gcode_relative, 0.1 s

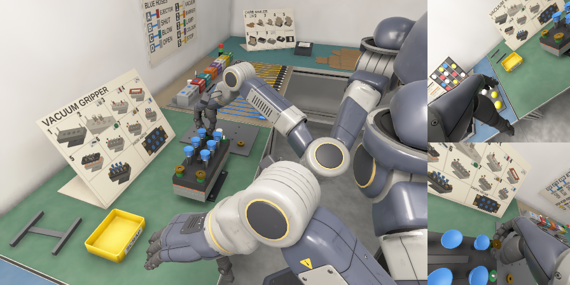R 527 -104 940, 0 0 -100, 94 -34 -1, 18, tips 16 29 125, 24 62 126, 6 63 126, -10 40 64, -21 40 58. L 335 357 999, 0 0 -100, -100 0 0, 96, tips 15 12 123, 21 -106 124, 4 -106 125, -13 -107 122, -28 -104 102. Base. Camera 210 572 1411, 32 -75 -57, -92 -40 0

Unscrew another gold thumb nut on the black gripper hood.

T1 G91 G1 X0.0 Y0.0 Z0.0 A0.0 B-0.2 C10.8 S2.6
T1 M100 (ring) 0.0 0.0 -1.8
